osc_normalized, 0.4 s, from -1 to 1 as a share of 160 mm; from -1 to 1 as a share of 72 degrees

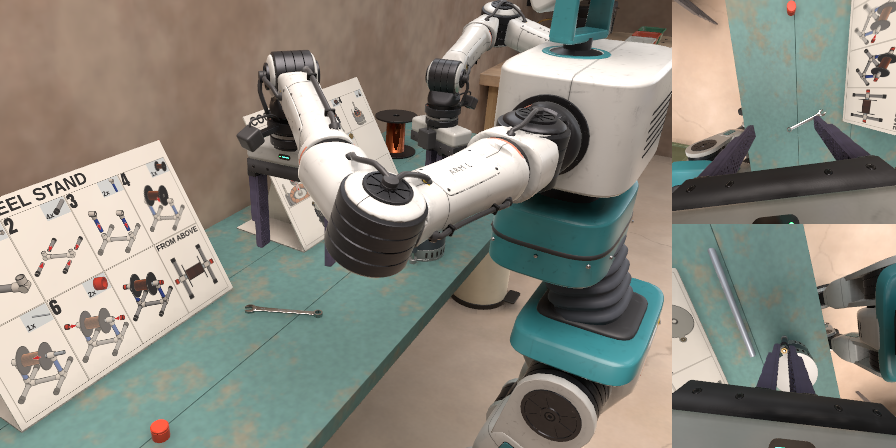R 315 -60 96, 1 0 -100, -92 39 -1, 15. L 330 381 178, 0 0 -100, 99 13 0, 108. Base. Camera -172 991 618, 51 -73 -45, -82 -58 0

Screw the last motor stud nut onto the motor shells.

[0.000, 0.000, 0.000, 0.001, 0.001, 0.004, 0.87, 0.000, 0.000, 0.000, 0.000, 0.000, 0.000, -0.70, 0.000, 0.000, 0.000]
